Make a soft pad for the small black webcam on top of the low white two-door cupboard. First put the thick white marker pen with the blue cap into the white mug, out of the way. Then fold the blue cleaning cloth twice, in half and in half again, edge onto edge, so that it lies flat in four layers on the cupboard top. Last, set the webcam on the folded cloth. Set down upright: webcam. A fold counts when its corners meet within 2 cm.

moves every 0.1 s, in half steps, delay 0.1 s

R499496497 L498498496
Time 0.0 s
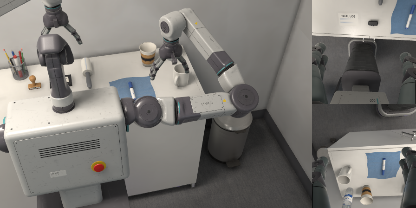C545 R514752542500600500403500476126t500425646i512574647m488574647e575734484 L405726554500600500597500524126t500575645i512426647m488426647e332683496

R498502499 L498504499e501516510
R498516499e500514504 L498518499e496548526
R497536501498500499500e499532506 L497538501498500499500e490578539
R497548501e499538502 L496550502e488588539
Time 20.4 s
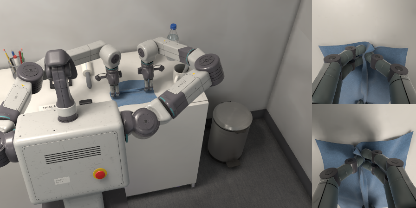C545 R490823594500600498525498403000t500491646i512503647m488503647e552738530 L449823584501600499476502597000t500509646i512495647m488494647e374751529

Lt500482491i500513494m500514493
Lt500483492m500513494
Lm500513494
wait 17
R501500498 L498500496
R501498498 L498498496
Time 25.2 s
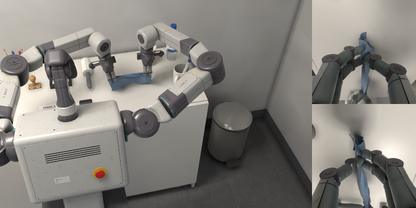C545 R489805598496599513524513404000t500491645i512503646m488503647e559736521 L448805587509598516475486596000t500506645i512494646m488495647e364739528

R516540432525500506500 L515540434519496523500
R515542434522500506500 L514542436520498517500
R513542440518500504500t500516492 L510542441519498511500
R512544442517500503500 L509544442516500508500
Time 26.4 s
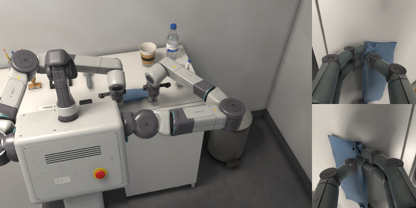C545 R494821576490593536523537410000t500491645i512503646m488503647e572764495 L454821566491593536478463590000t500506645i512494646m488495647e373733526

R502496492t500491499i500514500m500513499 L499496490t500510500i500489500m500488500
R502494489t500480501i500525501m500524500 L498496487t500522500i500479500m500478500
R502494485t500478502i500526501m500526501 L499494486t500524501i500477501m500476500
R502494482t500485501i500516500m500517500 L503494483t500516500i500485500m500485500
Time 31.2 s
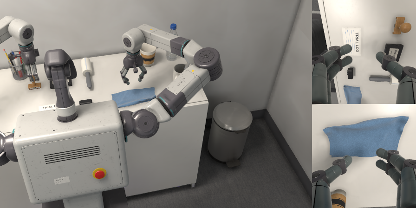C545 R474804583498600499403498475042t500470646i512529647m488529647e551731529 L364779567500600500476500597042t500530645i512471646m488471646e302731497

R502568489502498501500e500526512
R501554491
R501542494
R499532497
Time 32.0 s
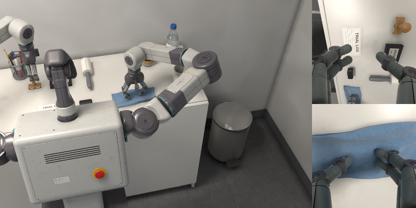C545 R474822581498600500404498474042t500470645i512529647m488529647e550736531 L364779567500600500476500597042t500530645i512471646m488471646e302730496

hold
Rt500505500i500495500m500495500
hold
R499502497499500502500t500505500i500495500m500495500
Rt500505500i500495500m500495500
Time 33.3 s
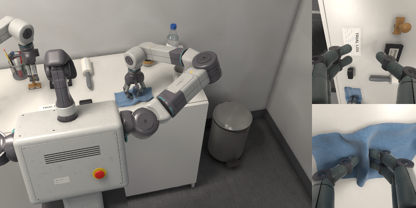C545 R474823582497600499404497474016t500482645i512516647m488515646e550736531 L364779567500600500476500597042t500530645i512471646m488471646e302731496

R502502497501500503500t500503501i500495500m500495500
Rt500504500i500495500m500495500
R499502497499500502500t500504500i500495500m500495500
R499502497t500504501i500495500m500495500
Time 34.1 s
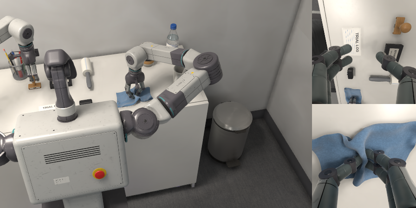C545 R474822582495600499404495474001t500489646i512507648m488506648e551737531 L364779567500600500476500597042t500530645i512471646m488471646e302731497

R502498497t500511496i500492496m500492496
R499492497t500517493i500489494m500489494
R491482495t500518492i500487493m500487493
R482472491501500498500
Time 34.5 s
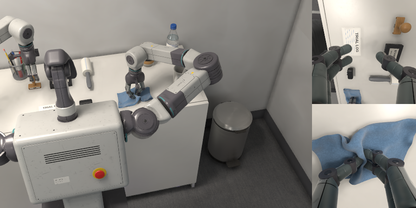C545 R474822581495600499404495474000t500490645i512505647m488504647e551737531 L364779567500600500476500597042t500530645i512471646m488471646e302731497

R471460489
R462452489502500497500
R454448486
R449450483499500497500e468476522
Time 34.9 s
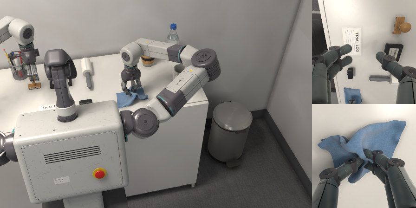C545 R468814580497600500404497474000t500491645i512505647m488505647e547731533 L364779567500600500476500597042t500530645i512471646m488471646e302730496

R446452481
R443452482
R447454484
R448458485
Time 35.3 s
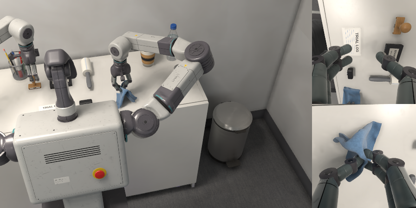C545 R456804576498600499404498474000t500491645i512505647m488505647e540725537 L364779567500600500476500597042t500530645i512471646m488471646e302731496

R457466486
R467474489
R483484494e487500511
hold
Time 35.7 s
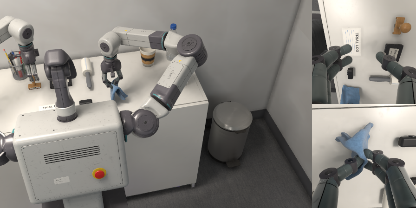C545 R448798574498600499404498474000t500491645i512505647m488505647e535721538 L364779567500600500476500597042t500530645i512471646m488471646e302731496

hold
hold
hold
hold
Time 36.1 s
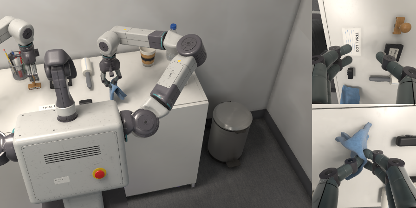C545 R448798574498600499404498474000t500491645i512505647m488505647e535722539 L364779567500600500476500597042t500530645i512471646m488471646e302730496

hold
R501498498
hold
hold
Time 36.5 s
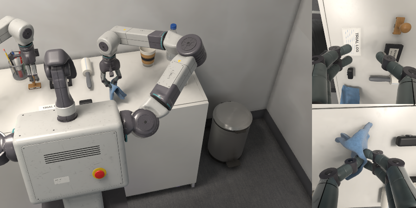C545 R448798574498600499404498474000t500491645i512505647m488505647e535722539 L364779567500600500476500597042t500530645i512471646m488471646e302730496

hold
hold
hold
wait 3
R503498499498500511500
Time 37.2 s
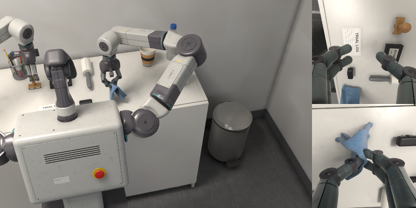C545 R448798574498600499404498474000t500491645i512505647m488505647e535722539 L364779567500600500476500597042t500530645i512471646m488471646e302730496

R504498500494500522500
R507498500492500528500
R507498500493500531500
R507498500492500533500
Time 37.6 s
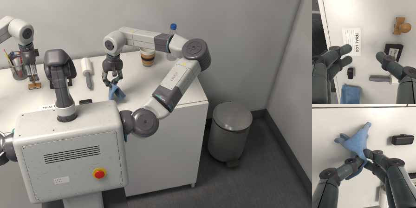C545 R448798574485599496405485474000t500491645i512505647m488505647e541726536 L364779567500600500476500597042t500530645i512471646m488471646e302730496

R507498500492500533500
R505498499492500533500
R504500498491500530500
R505500499491500530500
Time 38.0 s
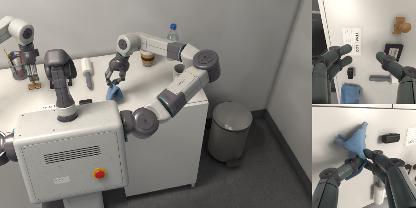C545 R449798575463592490411461475000t500491645i512505647m488505647e551735531 L364779567500600500476500597042t500530645i512471646m488471646e302730496

R504500500493500526500
R503498499498500515500
hold
hold
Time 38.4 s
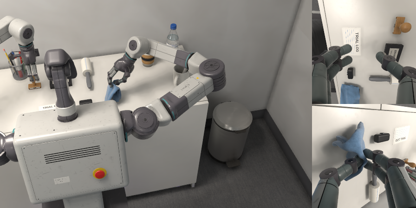C545 R450798575447584486419445478000t500491645i512505647m488505647e556742527 L364779567500600500476500597042t500530645i512471646m488471646e302730496

hold
hold
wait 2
R499498495
hold
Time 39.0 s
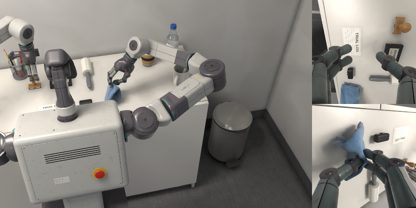C545 R450798575447584486419445478000t500491645i512505647m488505647e556742526 L364779567500600500476500597042t500530645i512471646m488471646e302730496

hold
hold
hold
hold
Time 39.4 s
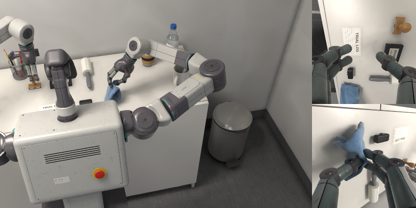C545 R450798574447584486419445478000t500491645i512505647m488505647e556742526 L364779567500600500476500597042t500530645i512471646m488471646e302730496

hold
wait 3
R504504500495500511500
R512510503494500522500
R535514507494500522500
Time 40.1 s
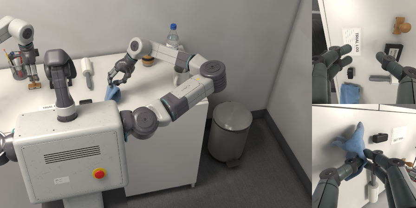C545 R450799575443581484422441479000t500491645i512505647m488505647e557743526 L364779567500600500476500597042t500530645i512471646m488471646e302730496

R555512513496500518500
R568512516498500508500
R568514516502500497500
R563520515505500489500
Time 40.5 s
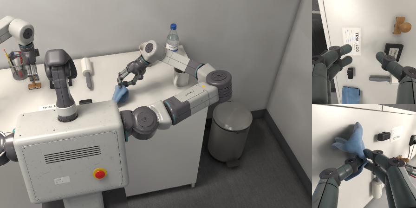C545 R462802578435574482428433480000t500491645i512505647m488505647e563749519 L364779567500600500476500597042t500530645i512471646m488471646e302730496

R562528514504500482500
R557534514505500477500
R550540514506500475500
R545546511507500476500
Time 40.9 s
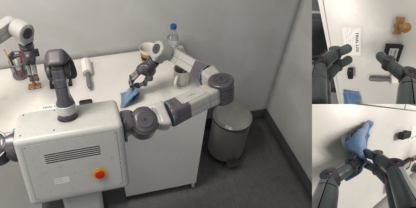C545 R475809581445582485420443478000t500491645i512505647m488505647e564750516 L364779567500600500476500597042t500530645i512471646m488471646e302730496

R541546509508500475500
R530538504506500478500
R521528504503500483500
R511514502502500492500
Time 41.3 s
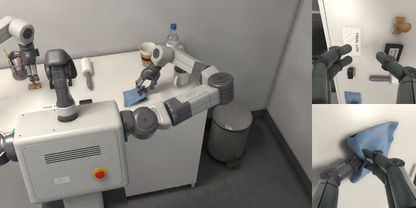C545 R483819584459591489413458476000t500491645i512505647m488505647e564749516 L364779567500600500476500597042t500530645i512471646m488471646e302730496

R503504499502500497500
R499498497501500498500
hold
hold
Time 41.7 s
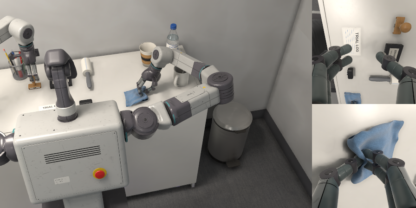C545 R484821584462592490411460476000t500491645i512505647m488505647e564749517 L364779567500600500476500597042t500530645i512471646m488471646e302730496

hold
hold
R499496497
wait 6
R501496498t500515492i500487494
R503496499t500506496i500497497m500497497
R505496499t500490500i500513500m500514500
R507494500t500480501i500523500m500523500
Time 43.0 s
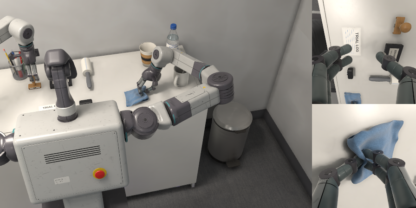C545 R485821584462592490411460476000t500491645i512506646m488506646e564749517 L364779567500600500476500597042t500530645i512471646m488471646e302730496

R511494502t500478501i500523500m500524500
R513494501t500487500i500515500m500515500
R518492502i500506500m500506500
R520492503t500497500
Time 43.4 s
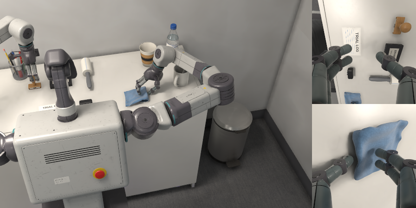C545 R487820585462592490411460476040t500471645i512528646m488529646e564750516 L364779567500600500476500597042t500530645i512471646m488471646e302730496

R521488504
R521484504
R521480504t500501500
R520478505t500501500
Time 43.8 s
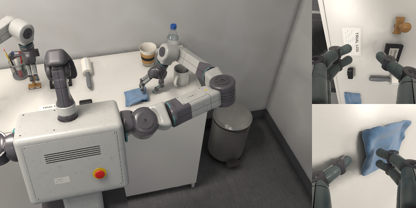C545 R492818586462592490411460476043t500469645i512529647m488529647e566750514 L364779567500600500476500597042t500530645i512471646m488471646e302730496

R518474504
R515470502501500498500
R505470499502500492500
R495468497504500486500
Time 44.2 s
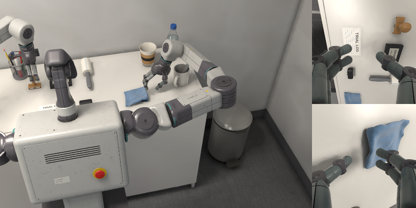C545 R496813587462592490411461476042t500470645i512529647m488529647e566750512 L364779567500600500476500597042t500530645i512471646m488471646e302730496

R485464493506500478500e486480522
R476462490507500474500e485476528
R459462487507500474500e474468538
R440462482507500474500
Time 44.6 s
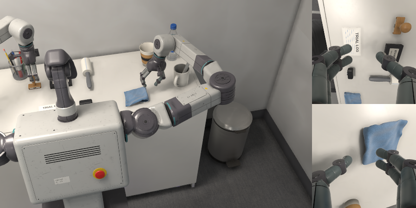C545 R491805586480598495406479474042t500470645i512529647m488529647e564745516 L364779567500600500476500597042t500530645i512471646m488471646e302731496

R435470479506500475500
R437476480505500480500
R447484484504500486500
R459486487505498489500
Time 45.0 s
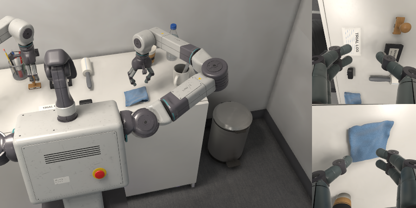C545 R480801583494600498404494474042t500470645i512529647m488529647e558738523 L364779567500600500476500597042t500530645i512471646m488471646e302730496

R477490491
R491494495501500498500
hold
hold
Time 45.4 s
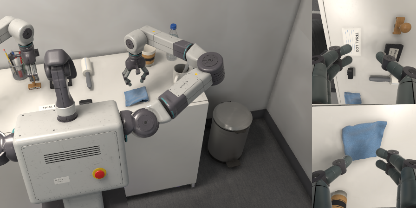C545 R476800582498600500404498473042t500470645i512529647m488529647e554734527 L364779567500600500476500597042t500530645i512471646m488471646e302730496

hold
hold
R502500497500490500500t500501500
R504504498500478500500t500504499i500496499m500497499
R507506497500468500500t500501500i500498500m500498500
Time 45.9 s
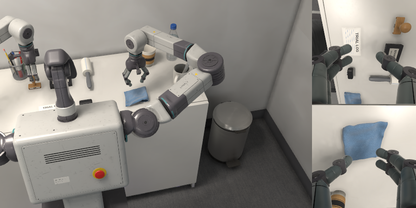C545 R477801582498600500405498469041t500471645i512529647m488529647e554734527 L364779567500600500476500597042t500530645i512471646m488471646e302730496

R507506497500464500500t500502500i500498500m500498500e500510504
R507506497500462500500t500508499i500494499m500494499
R508506498500462500500t500500501i500499500m500499500
R508506498500462500500t500506499i500495499m500495499
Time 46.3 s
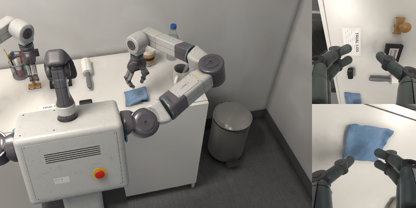C545 R478803582498600499419498442031t500476645i512524646m488524646e555736526 L364779567500600500476500597042t500530645i512471646m488471646e302731496

R507508497500462500500t500498501i500501501m500501501
R505508499500462500500
R505506499500462500500
R507506497500462500500i500501500
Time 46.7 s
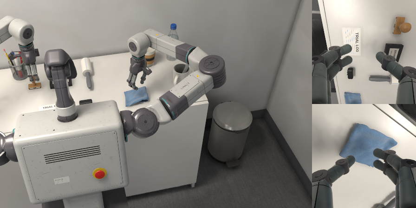C545 R480805582498600498435497424032t500475645i512524647m488525647e555737526 L364779567500600500476500597042t500530645i512471646m488471646e302730496

R507508497501462498500t500499500e500508504
R508508498501462498500e499512506
R507506497500462500500
R507506497500462500500
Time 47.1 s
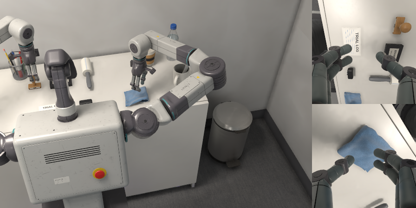C545 R481807582499600498459498409034t500474646i512525647m488525647e556739526 L364779567500600500476500597042t500530645i512471646m488471646e302731496

R507506497500462500500
R508506498500462500500
R507506500502462501500
R505508499502462501500
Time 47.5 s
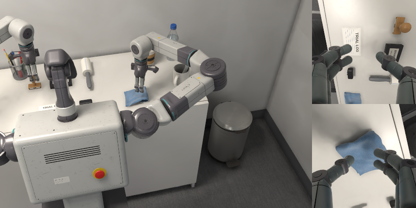C545 R483809582500600497487497401034t500474646i512525647m488525647e557739525 L364779567500600500476500597042t500530645i512471646m488471646e302730496

R507508497500464500500
R507506497500464500500
R507508497500466500500
R505518496500474500500
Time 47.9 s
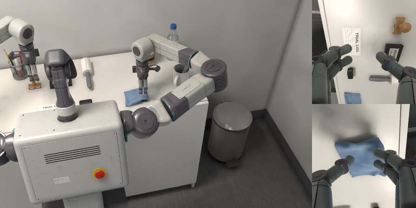C545 R484811582500600498514498401034t500474646i512525647m488525647e557740524 L364779567500600500476500597042t500530645i512471646m488471646e302730496

R504530498501484498500
R503534499e498510511
R504532498e495512509
R505528499e497512505
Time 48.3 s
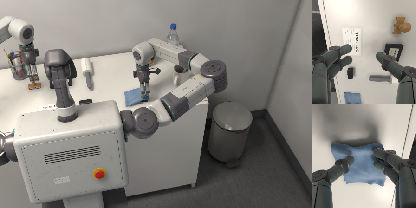C545 R485818582501600498524498403034t500474646i512525647m488525647e557742525 L364779567500600500476500597042t500530645i512471646m488471646e302731496

R504522498
R502512497
hold
hold
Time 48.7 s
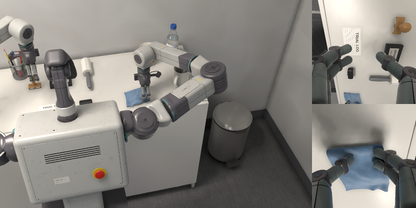C545 R486822582501600498524498403033t500474646i512525646m488525647e558743525 L364779567500600500476500597042t500530645i512471646m488471646e302730496

hold
R501482498t500497500i500504501m500504500
R498462499t500490500i500510501m500510500
R490440496t500491500i500511500
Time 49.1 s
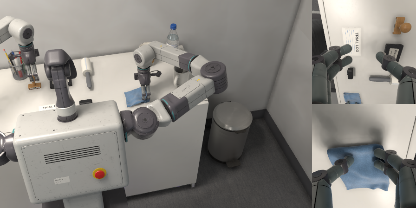C545 R486820582501600498524498403037t500472646i512526647m488526647e558743525 L364779567500600500476500597042t500530645i512471646m488471646e302731497

R479432492499500502500t500495500i500506500m500505500
R448444485500500504500i500501500
R418466478499500506500i500499500
R399480473499500506500e451474550
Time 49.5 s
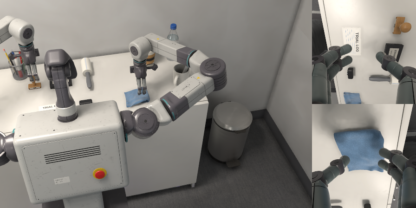C545 R476808580498600497524498403051t500466646i512534647m488533647e554738528 L364779567500600500476500597042t500530645i512471646m488471646e302731496

R396488474498500508500e448480550
R397490472498500508500e444482550
R397490472498500508500e439482550
R396490471498500508500e438486549
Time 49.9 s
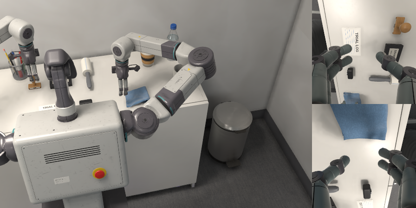C545 R457807575494600496524497403051t500466646i512534647m488533647e546734535 L364779567500600500476500597042t500530645i512471646m488471646e302730497

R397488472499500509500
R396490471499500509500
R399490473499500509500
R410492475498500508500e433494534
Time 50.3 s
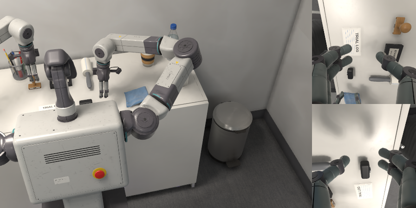C545 R435805570488599495524498403051t500466646i512534647m488533647e532730544 L364779567500600500476500597042t500530645i512471646m488471646e302731496

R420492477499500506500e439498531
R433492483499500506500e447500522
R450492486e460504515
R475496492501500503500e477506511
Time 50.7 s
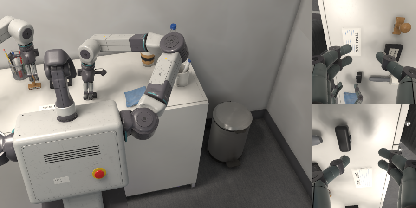C545 R418804566485599493524497403051t500466646i512534647m488533647e519728550 L364779567500600500476500597042t500530645i512471646m488471646e302730496

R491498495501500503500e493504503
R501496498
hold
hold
